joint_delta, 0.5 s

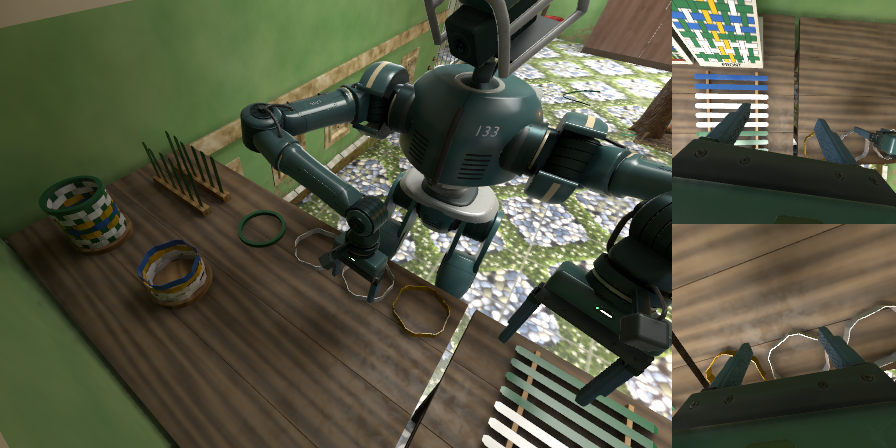R joints 94 25 -102 111 -96 79 93, 404 -55 99, 10 -2 -100, -12 -99 0, 93. L joints 128 59 -107 106 -79 81 31, 487 268 320, 38 -10 -92, -25 -97 0, 90. Torso joints 351. Base. Camera 761 125 732, -57 -37 -74, -56 83 2

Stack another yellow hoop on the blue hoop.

R469279509439481506600500 L500501500501499499501500 B500500500
